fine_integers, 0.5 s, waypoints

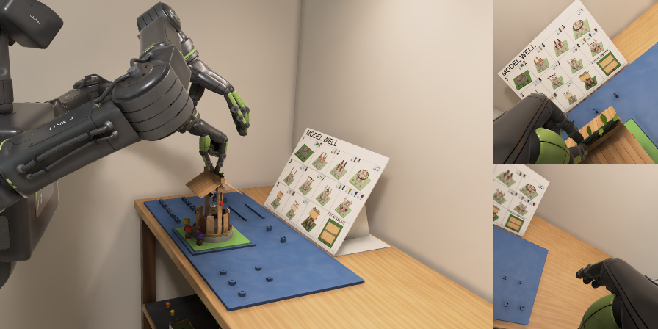R 426 9 393, 0 0 -100, 100 0 0, 96, tips 15 -12 123, 21 106 124, 4 106 125, -13 107 122, -28 104 102. L 465 344 216, 6 1 -100, -97 -23 -6, 0, tips 16 -39 124, 16 -55 126, 7 -45 63, -10 -43 56, -22 -42 51. Base. Camera 330 -1023 601, 16 95 -26, 99 -15 4
42629,880,39256,22211,22212,-35,9600,1499,-1196,12309,2110,10564,12424,397,10618,12530,-1253,10668,12163,-2814,10436,10223,46529,34408,21595,-24289,19209,-581,0,1575,-3932,12403,1608,-5537,12554,680,-4475,6296,-1012,-4326,5601,-2195,-4207,5096,0,0,0

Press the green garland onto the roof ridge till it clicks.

42655,820,39257,22206,22221,-23,9600,1493,-1193,12310,2112,10562,12425,394,10616,12531,-1256,10666,12164,-2816,10434,10224,46529,34408,21395,-24341,19225,-465,77,1668,-5175,11973,1790,-4325,12106,673,-4471,6277,-1029,-4345,5571,-2151,-4165,5145,-8,-36,-4
